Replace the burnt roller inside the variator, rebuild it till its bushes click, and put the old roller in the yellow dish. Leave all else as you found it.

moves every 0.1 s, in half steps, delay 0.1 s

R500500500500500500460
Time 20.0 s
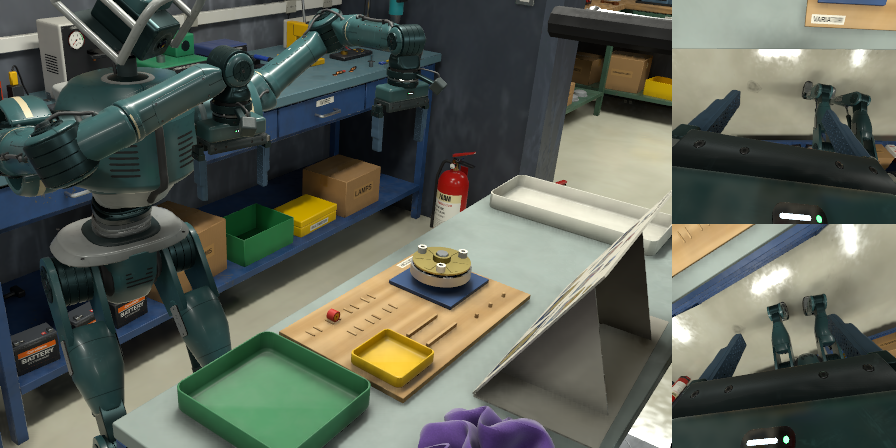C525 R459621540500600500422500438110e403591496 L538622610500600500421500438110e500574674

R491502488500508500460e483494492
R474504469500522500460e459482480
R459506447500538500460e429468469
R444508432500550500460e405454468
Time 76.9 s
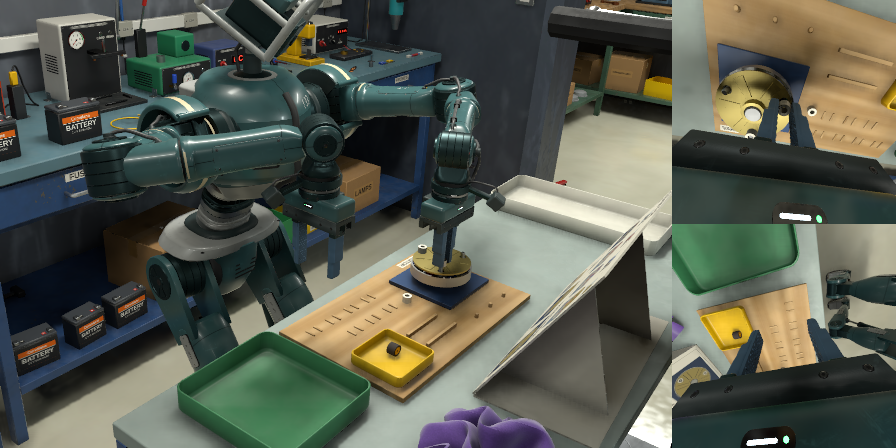C525 R497638502500600500424500565060e423594491 L554654538500600500435500424016e567597613

L502514500
L500514498
L500514498
L500512498
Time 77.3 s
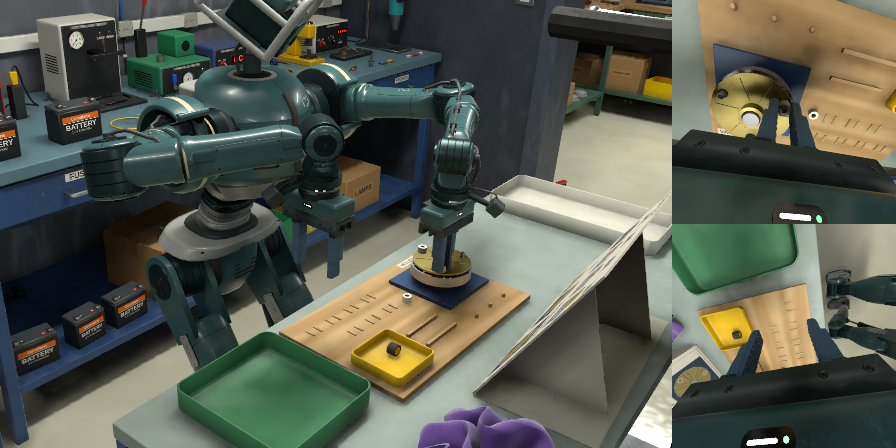C525 R497638502500600500424500565060e423594491 L554657538500600500435500424016e567599613

hold
hold
L500504498
L500498500
hold
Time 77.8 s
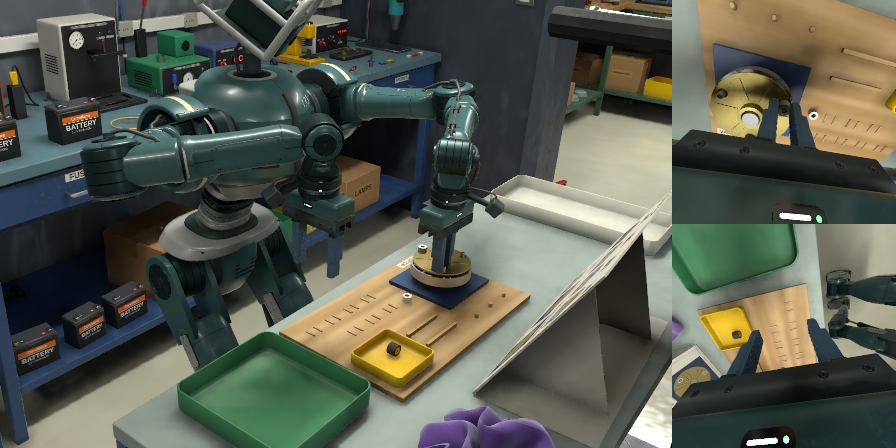C525 R497638502500600500424500565060e423594491 L554657538500600500435500424016e567599612

L500496500
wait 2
L500502500
L502506500
Le499496498
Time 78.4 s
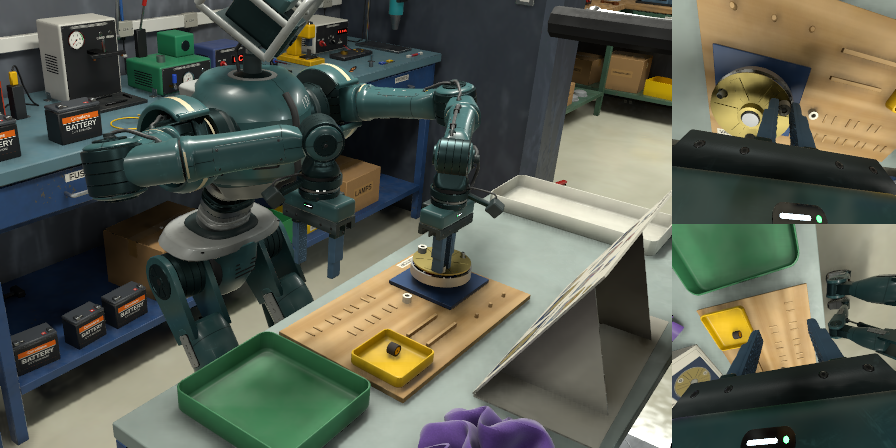C525 R497638502500600500424500565060e423594491 L554657538500600500435500424016e567599613

L502506500500500500515
L502506500500500500510
L500504500
hold
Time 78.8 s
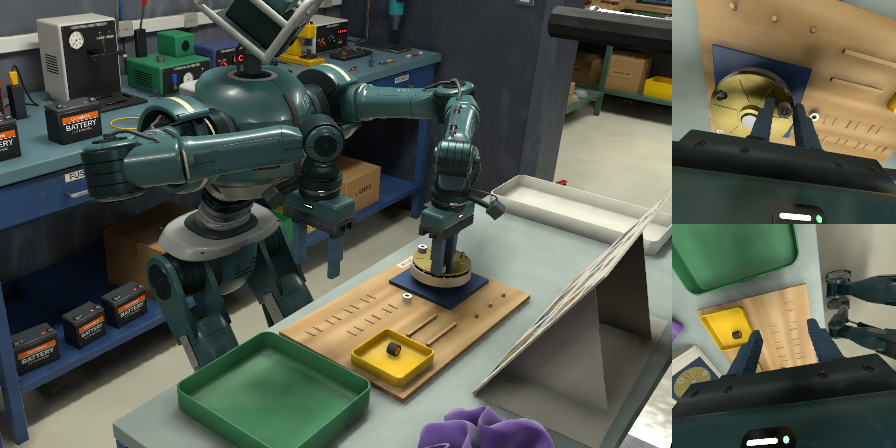C525 R497638502500600500424500565060e423594491 L554657538500600500435500424026e567598613

L498498500
L500482498
L497464497
L472460487
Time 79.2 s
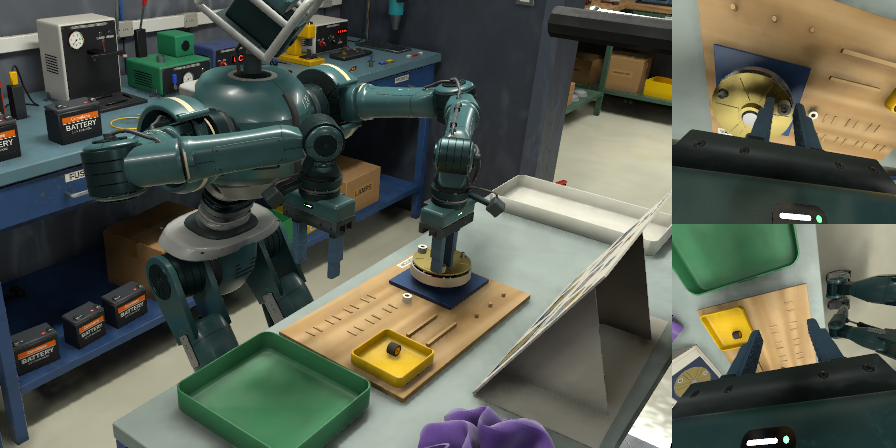C525 R497638502500600500424500565060e423594491 L554655538500600500435500424026e567598613

L448470478
L433500470
L433532468500500500503
L455558479e481520469
